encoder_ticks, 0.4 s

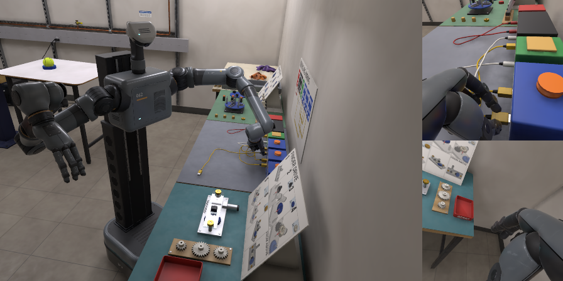R joints -19 64 60 123 83 -99 7, 368 -527 316, 0 0 -100, 100 0 0, 96, tips 17 -13 122, 29 106 123, 6 107 125, -18 107 121. L joints 83 62 -103 80 -101 94 14, 538 377 48, 35 36 -86, 84 -53 12, 0, tips 15 -37 122, 25 -59 124, 6 -45 63, -14 -43 56. Torso joints 617. Base. Camera 1127 -828 789, -54 70 -46, 78 63 4
1833,2775,2730,3450,2990,921,2126,96,17,-13,122,29,106,123,6,107,125,-18,107,121,2987,2757,872,2955,898,3117,2205,0,15,-37,122,25,-59,124,6,-45,63,-14,-43,56,617,0,0,2048

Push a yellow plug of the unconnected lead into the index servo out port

1834,2779,2724,3449,2989,924,2130,96,17,-13,122,29,106,124,6,107,125,-18,107,121,2983,2746,874,2924,897,3111,2190,0,24,-59,113,23,-34,111,6,-45,63,-13,-42,57,617,0,0,2048
